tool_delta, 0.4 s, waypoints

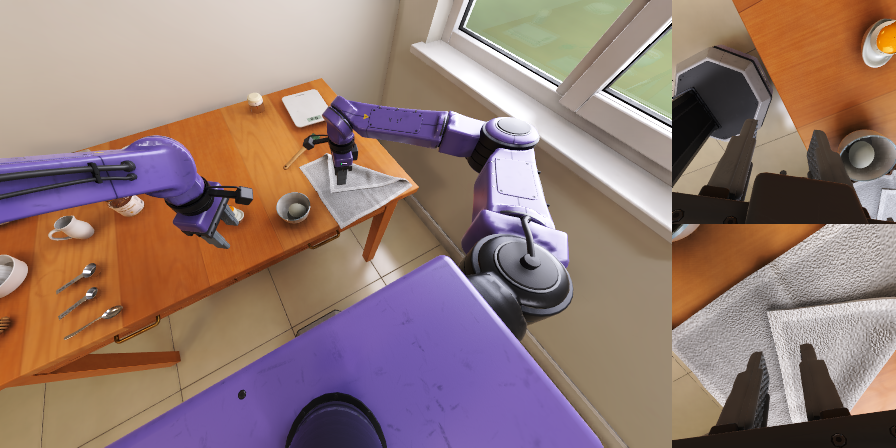R 14 555 474, 0 100 0, -16 0 99, 30. L -244 447 222, 0 100 0, 13 0 99, 47. Camera 1389, 0 88 48, 100 0 0

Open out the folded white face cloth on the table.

R497499556500500499500 L500500500500500500500
